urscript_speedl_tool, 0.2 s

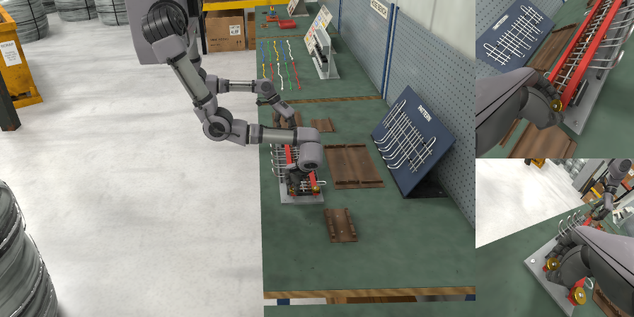R 142 896 1217, -1 100 -1, -29 1 96, 23, tips 14 29 124, 22 66 125, 5 66 126, -11 40 64, -27 38 57. L 155 897 1682, 0 100 1, -83 -1 55, 23, tips 17 -28 124, 22 -66 125, 5 -66 125, -11 -40 64, -27 -38 57. Base. Camera 955, -4 52 85, 100 7 0

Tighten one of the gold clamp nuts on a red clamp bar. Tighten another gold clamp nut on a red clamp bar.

speedl(in_tool([-0.001, 0.001, 0.000, 0.00, 0.01, 1.90]), a=5) # right
rq_move(235) # right
set_thumb([0.000, 0.006, -0.001]) # right
set_index([0.000, 0.000, 0.000]) # right
set_middle([0.000, 0.000, 0.000]) # right
set_ring([0.000, 0.000, -0.009]) # right
set_little([0.000, 0.000, 0.000]) # right
speedl(in_tool([0.001, -0.002, -0.001, 0.01, 0.00, 1.91]), a=5) # left
rq_move(236) # left
set_thumb([0.000, 0.000, 0.000]) # left
set_index([0.000, 0.006, -0.002]) # left
set_middle([0.000, 0.005, -0.003]) # left
set_ring([0.000, 0.000, -0.009]) # left
set_little([0.000, 0.000, 0.000]) # left
set_base([0.000, 0.000, 0.00])
